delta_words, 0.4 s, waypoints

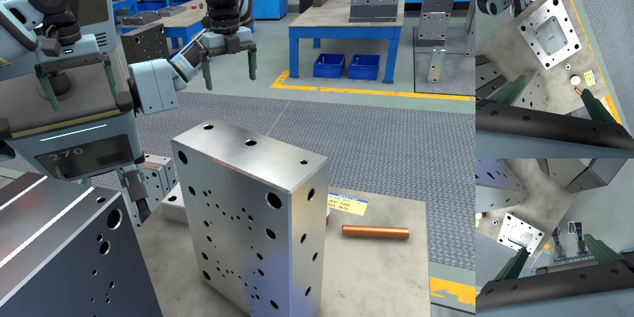R -352 256 698, -2 100 5, -92 0 -38, 110. L -43 301 859, 0 100 0, 92 0 38, 110. Camera 761, -5 53 85, 100 9 0

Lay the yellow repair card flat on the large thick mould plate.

R down 1 L right 41 down 99 near 17 tipaway 4 cw 21 tipright 14
